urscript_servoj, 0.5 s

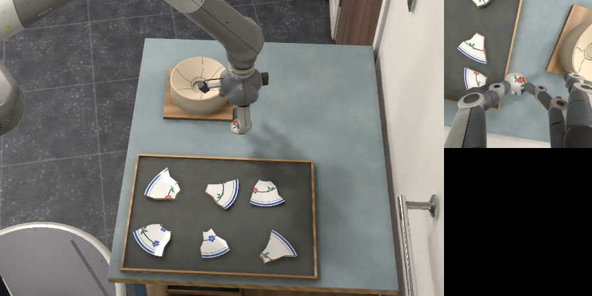R joints 24 56 6 87 -19 43 -90, 632 -212 931, 0 0 -100, 43 90 0, 27, tips 0 -27 176, 30 97 176, 0 23 179, -30 95 177. Torso joints 931. Base. Camera -72 -1169 2359, 34 50 -79, 83 -56 0
servoj([0.4247, 0.9826, 0.1001, 1.5233, -0.3361, 0.7426, -1.5690])
rq_move(210)
set_thumb([0.000, -0.027, 0.176])
set_index([0.030, 0.097, 0.176])
set_middle([0.000, 0.023, 0.179])
set_ring([-0.030, 0.095, 0.177])
set_torso([0.931])
set_base([0.000, 0.000, 0.0000])

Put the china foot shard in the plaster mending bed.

servoj([0.2909, 0.9552, 0.2417, 1.6061, -0.5182, 0.7188, -1.8627])
rq_move(235)
set_thumb([0.000, -0.017, 0.173])
set_middle([0.000, 0.010, 0.175])
set_base([0.000, 0.000, -0.0001])
